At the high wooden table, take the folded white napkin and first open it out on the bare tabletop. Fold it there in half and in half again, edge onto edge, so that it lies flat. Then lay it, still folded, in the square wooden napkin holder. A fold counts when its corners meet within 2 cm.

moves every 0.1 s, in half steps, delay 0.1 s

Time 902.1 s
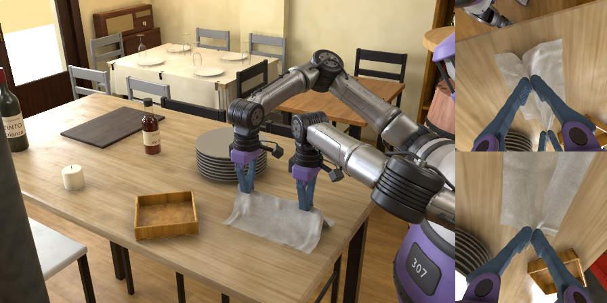C525 R507658516500600499446500416002e564593572 L542658494500600500446500416002e571600419

hold
hold
hold
hold
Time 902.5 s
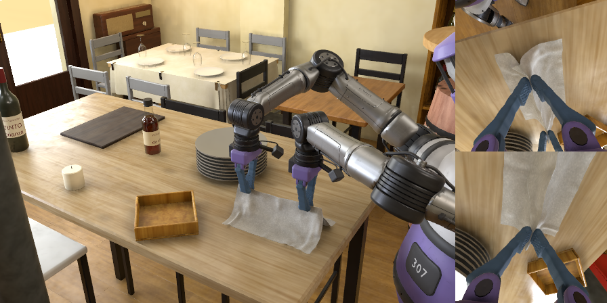C525 R507658516500600499446500416002e564593572 L542658494500600500446500416002e571600419

hold
hold
hold
hold
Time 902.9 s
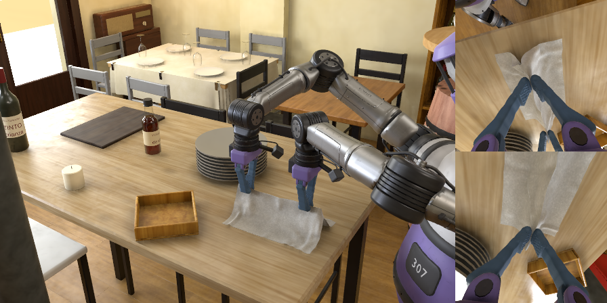C525 R507658516500600499446500416002e564593572 L542658494500600500446500416002e571600419

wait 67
R510480515 L509480514507500501500
R519460531500502500500 L518460529514502502500
R529448541 L525446539518502505500
R531442545502502499500e537498535 L527440542521502506500
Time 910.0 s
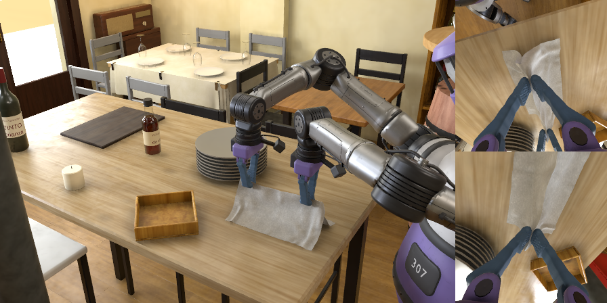C525 R509653520500600499446499416002e567592575 L544653496499600505445504416002e571598418

R529442546502504499500e536502534 L527440542524504504500e513474489
R525452539 L523450538524504504500
R513496518 L510494515517502503500
R495540494500502500500 L494540492505500502500
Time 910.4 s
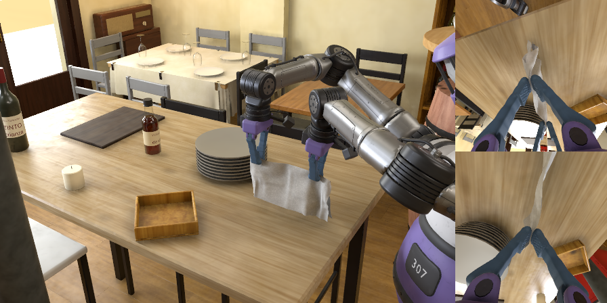C525 R515641529500600500444500417002e575592582 L550641505496597522443516419002e574593416

R475554468 L474554466489500496500
R465546450 L465548450477500493500
R464544444 L464546444475500494500
R464548444500500500500 L466550443479500497500
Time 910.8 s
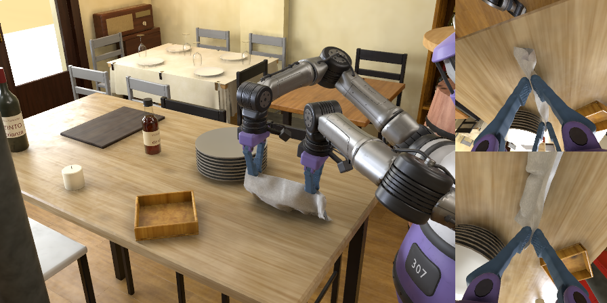C525 R511651523500600500443500418002e570592578 L546650500498599516443512418002e571597414

R465554446 L465554446483500497500
R466558448 L466558448488500499500
R467560451 L467562451491500500500
R469558455 L471560454493500499500
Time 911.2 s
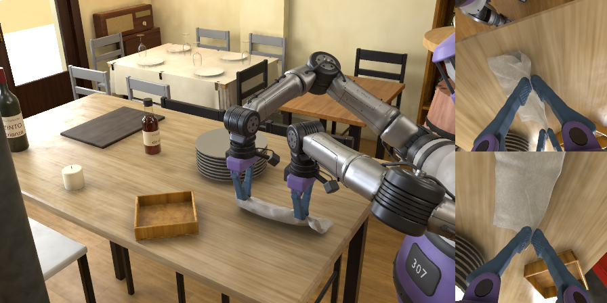C525 R503663512501600500443501418002e560594567 L538662488500600503443502418002e568602411

R476550465 L476548465
R484538477 L484536477e495508489
R493518490e488514494 L493520490e498502496
R499504498
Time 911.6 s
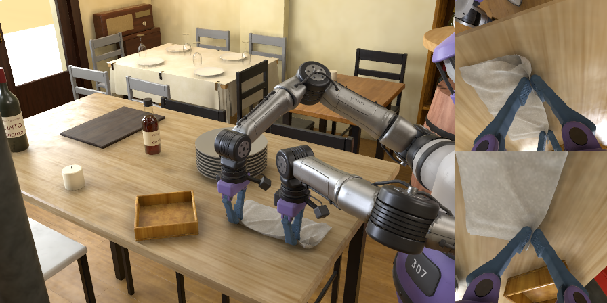C525 R498674504501600500443501418002e553598558 L532674480500600500443500418002e566607408

hold
hold
hold
hold
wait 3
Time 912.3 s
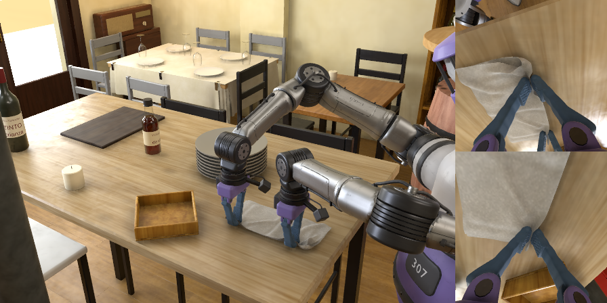C525 R498674503500600500443500418002e552599559 L532674479500600500443500418002e566607407

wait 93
R500500500500500500530 L500500500500500500530
hold
hold
hold
hold
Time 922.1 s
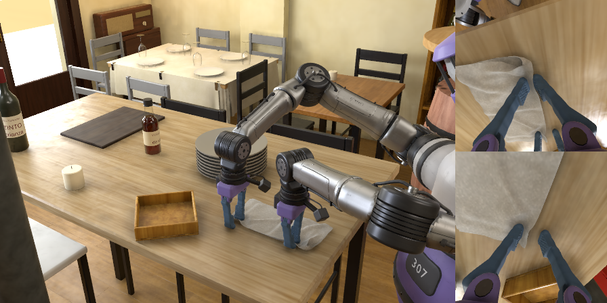C525 R498674503500600500443500418032e552599559 L532674479500600500444500417018e566607407

hold
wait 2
R496502497499500503500 L496502495
R487498482498500510500 L487500482
R480486472496500515500 L482488471
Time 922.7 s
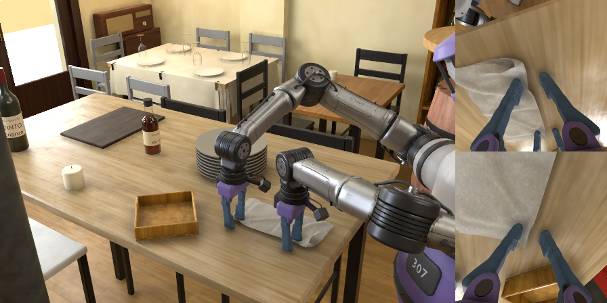C525 R498674503499600500443499418032e552599558 L532674479500600500443500418032e566607407

R487456477496500515500 L488458470
R501438493499492512500 L500438482
R513454509501466502500 L513456496
R519480517504444494500 L519482502
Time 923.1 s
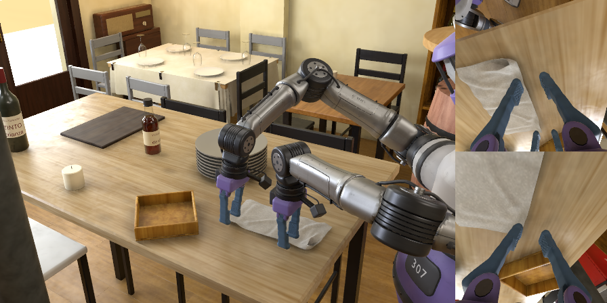C525 R495665499489599498446492416032e554594558 L530666473500600500444500417032e567604403

R521494521505438493500 L520496504
R525494519505436493500 L524496504
R527490520505436493500 L527494505
R526490521505440493500 L524494504
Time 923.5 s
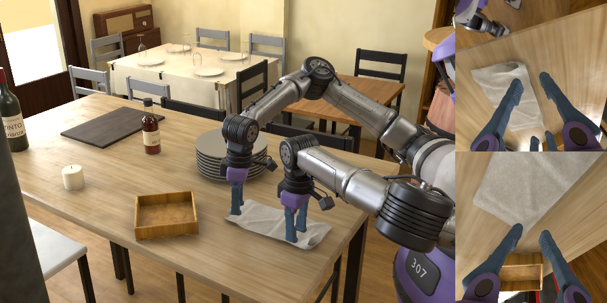C525 R500662503495600497489497401032e556595563 L534663474500600500443500418032e568601401

R519494517505452493500 L519498502
R512498510504468494500e500510509 L512498501
R506498504501484497500 L505498502
hold
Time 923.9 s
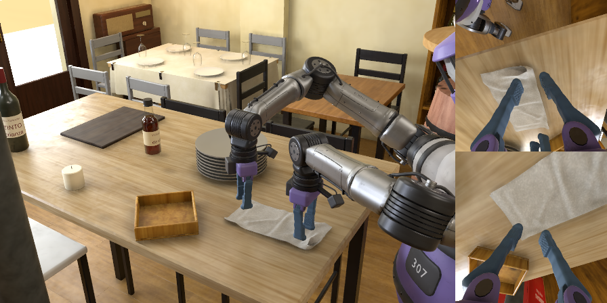C525 R504661506500600500525500403032e557597566 L539662475500600500443500418032e568600400

hold
R500500500
R500500500500502500508 L502504499500500500482
L504512505
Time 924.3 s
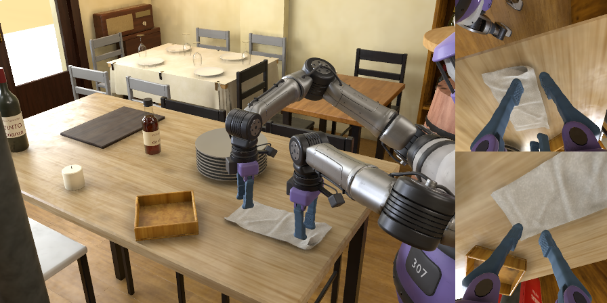C525 R505660507500600500527500404032e557597567 L539662475500600500443500418032e568600400

L506522508
L507534510
L507538510e496510511
L504536505
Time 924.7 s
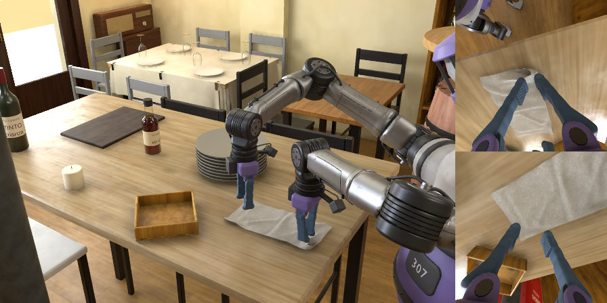C525 R505660507500600500527500404040e557597567 L540668477500600500443500418014e567602401

L503528501
L500520500
L500514500
L500508500
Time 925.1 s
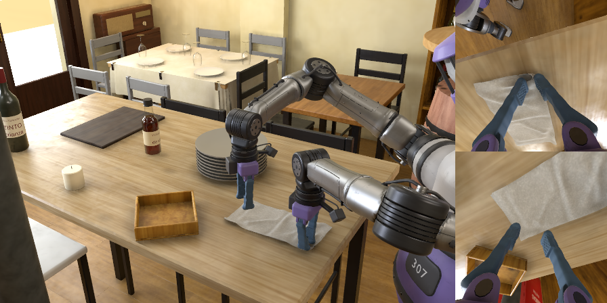C525 R505660507500600500527500404040e558597567 L541674477500600500443500417014e567604402

R500500500500498500500 L500496500
R504500500500492500500 L499474498
R509500500500486500500 L498448487500498500500
R517500498500474500500 L501430462500486500500
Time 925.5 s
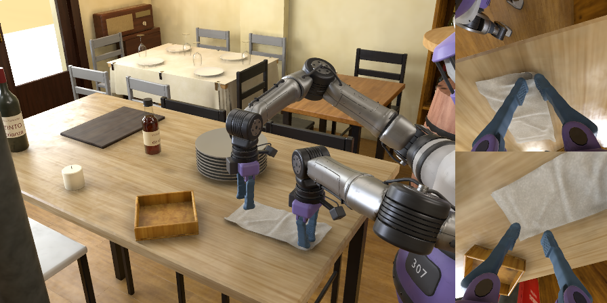C525 R505660507500600500531500405040e558597567 L541670476500600500444500417014e567603402

R524502495500466500500 L502426435500476500500
R530502494500462500500 L501434411499468498500e529454426
R534504492500458500500 L501442402499462498500
R538506491500460500500 L504444398500464500500
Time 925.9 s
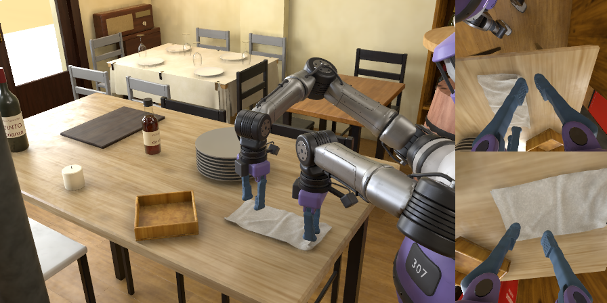C525 R511661506500600500555500416040e559598569 L541655461500600500461500408014e572594389

R539506490500464500500 L507444399499470498500
R546506484500464500500 L507444399499472498500e546476424
R545506483500468500500 L506446406499476498500e547478433
R538506486501476497500 L506458426499482498500
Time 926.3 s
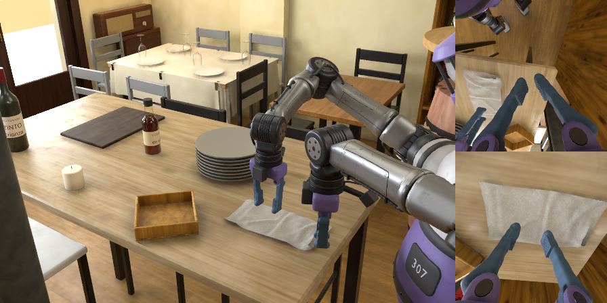C525 R521662503500600500576500436040e561598572 L542642438500600501484501401014e581588371

R525504492501482497500 L504472449497486499500
R512504497 L501488475
hold
hold
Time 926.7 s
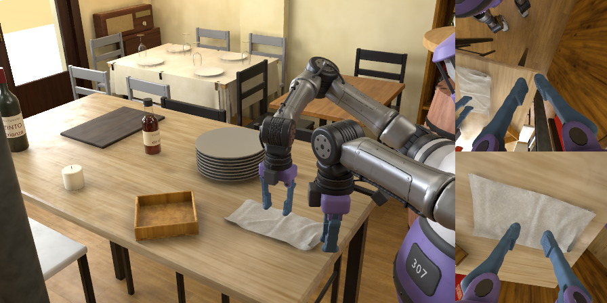C525 R525663501500600500583500444040e561598572 L542637429500600500492500400014e587586362

R502518499
R502536499 L500500500
R502544499
R502542499
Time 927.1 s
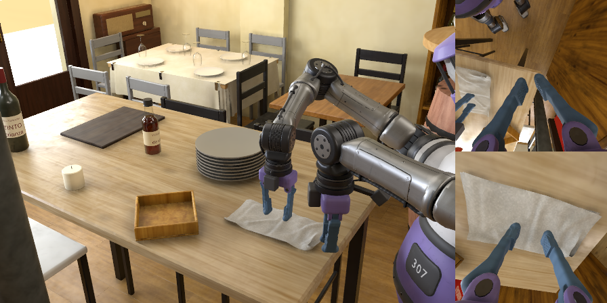C525 R525668501501600500583500444040e560599572 L542637429500600500492500400014e586586362

R502528499e496500497
R500516500e500492496
R500508500e501494497
R500508500
